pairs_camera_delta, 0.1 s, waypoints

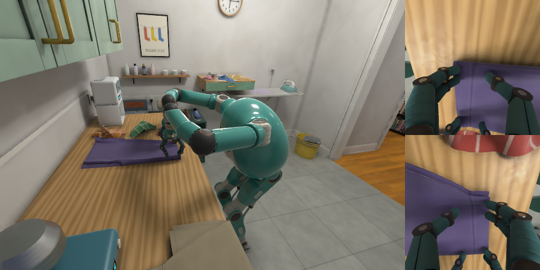R -189 29 1077, -3 90 44, 97 -8 24, 45, tips 0 -32 145, 12 31 147, -12 30 147. L -155 95 961, -3 90 44, -97 9 -24, 46, tips 0 32 145, 12 -31 146, -12 -31 147. Base. Camera 1433, 3 -90 -44

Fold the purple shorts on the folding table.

R: position x=-2 y=+13 z=+4 grip=+1 thumb thumb_x=+0 thumb_y=-1 thumb_z=+0 index index_x=+0 index_y=+0 index_z=+0 middle middle_x=+0 middle_y=+0 middle_z=+0 | L: position x=-2 y=+8 z=+2 rotation rx=+0.1 ry=+0.1 rz=+0.0 grip=+1 thumb thumb_x=+0 thumb_y=+1 thumb_z=+0 index index_x=+0 index_y=+0 index_z=+0 middle middle_x=+0 middle_y=-1 middle_z=+0 | base forward=+0 left=+0 turn_left=+0.0
